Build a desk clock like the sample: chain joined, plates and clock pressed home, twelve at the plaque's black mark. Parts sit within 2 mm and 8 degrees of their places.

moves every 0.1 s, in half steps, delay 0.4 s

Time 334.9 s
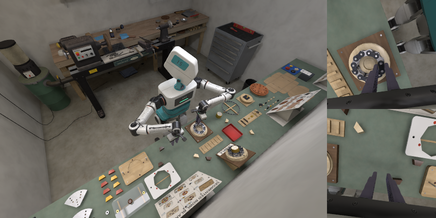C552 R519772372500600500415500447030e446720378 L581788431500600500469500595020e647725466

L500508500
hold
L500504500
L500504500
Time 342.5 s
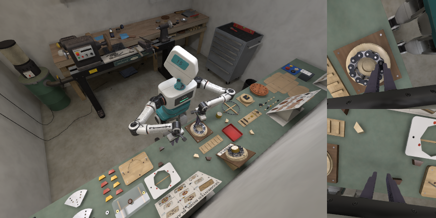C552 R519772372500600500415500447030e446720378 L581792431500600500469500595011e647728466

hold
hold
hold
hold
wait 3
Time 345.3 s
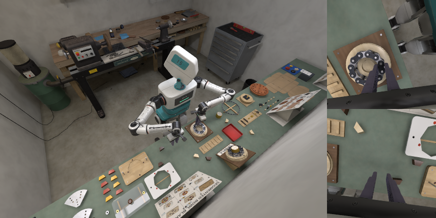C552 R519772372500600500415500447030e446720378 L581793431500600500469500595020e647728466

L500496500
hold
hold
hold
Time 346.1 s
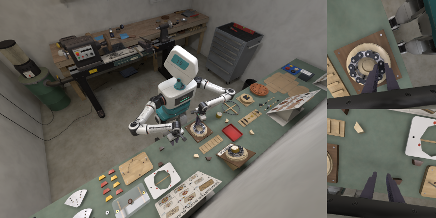C552 R519772372500600500415500447030e446720378 L581793431500600500469500595020e647728466

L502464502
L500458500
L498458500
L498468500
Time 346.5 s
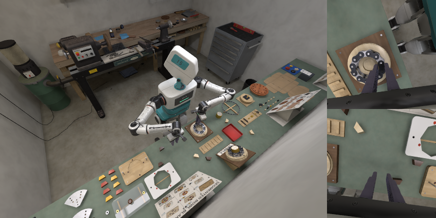C552 R519772372500600500415500447030e446720378 L581789431500600500469500595020e647726466

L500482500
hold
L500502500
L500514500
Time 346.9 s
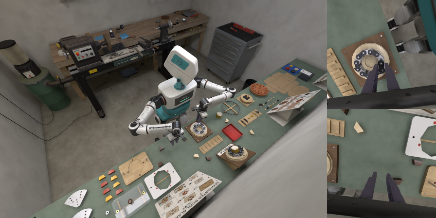C552 R519772372500600500415500447030e446720378 L581781431500600500469500595020e646723466

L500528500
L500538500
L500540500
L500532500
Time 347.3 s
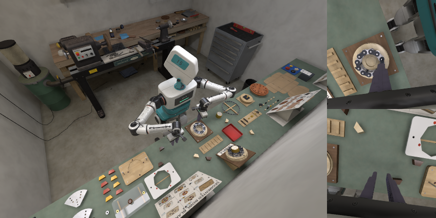C552 R519772372500600500415500447030e446720378 L581780431500600500469500595000e646721466

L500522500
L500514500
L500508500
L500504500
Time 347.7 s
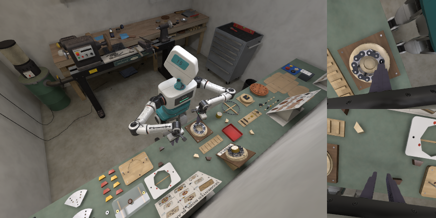C552 R519772372500600500415500447030e446720378 L581788431500600501469500595000e647726466

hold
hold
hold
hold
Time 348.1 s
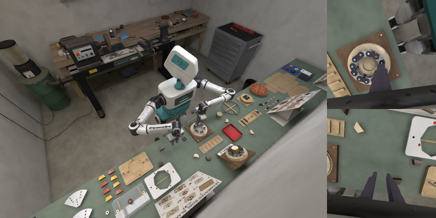C552 R519772372500600500415500447030e446720378 L581791431500600500469500595000e647728466

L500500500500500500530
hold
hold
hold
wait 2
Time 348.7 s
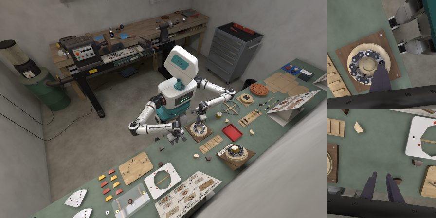C552 R519772372500600500415500447030e446720378 L581791431500600500469500595000e647728466

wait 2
L500506500500500500496
L500510502
L500512502
L500510500500500500506
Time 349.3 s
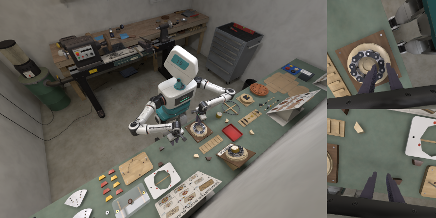C552 R519772372500600500415500447030e446720378 L581791431500600500469500595030e647728466

hold
hold
L500500500
hold
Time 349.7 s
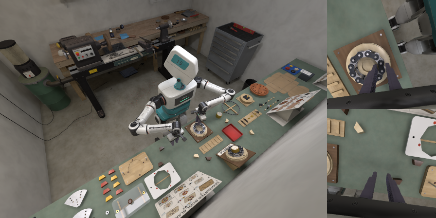C552 R519772372500600500415500447030e446720378 L581793431500600500469500595026e647729466

hold
hold
L500500500500500500474
hold
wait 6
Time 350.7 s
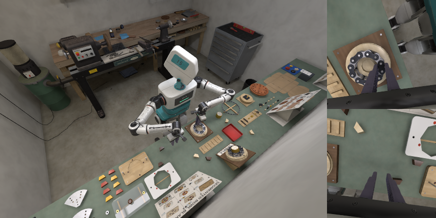C552 R519772372500600500415500447030e446720378 L581794431500600500469500595020e647729466

L500498500
L500496500
L500494500
L500494500
L500496500
L500494500
L500492500
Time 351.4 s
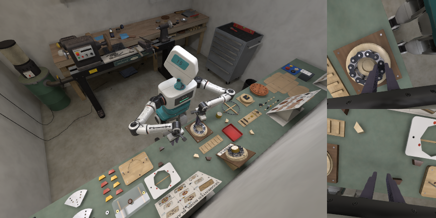C552 R519772372500600500415500447030e446720378 L581793431500600500469500595020e647729466

L500488500
L500480500
L500474500
L500472500
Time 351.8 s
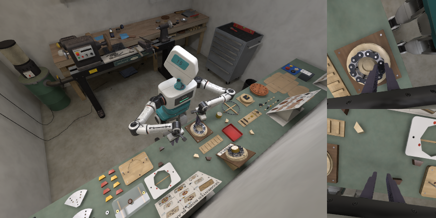C552 R519772372500600500415500447030e446720378 L581792431500600500469500595020e647728466

L500474500
L500480500
L500492500
L500508500
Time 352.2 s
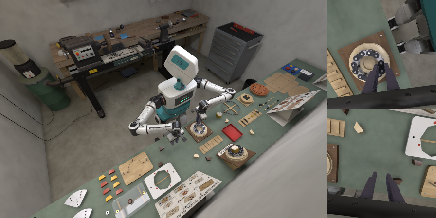C552 R519772372500600500415500447030e446720378 L581786431500600500469500595020e647725466

L500520500
L500526500
L500526500
L500522500e498504500
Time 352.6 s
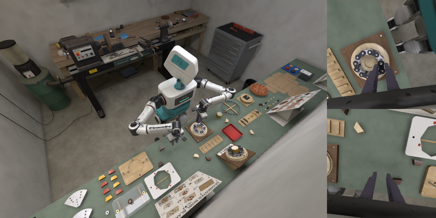C552 R519772372500600500415500447030e446720378 L581785431500600500469500595020e647725466

Re500500500 L500518500
L500512500
hold
L500506500
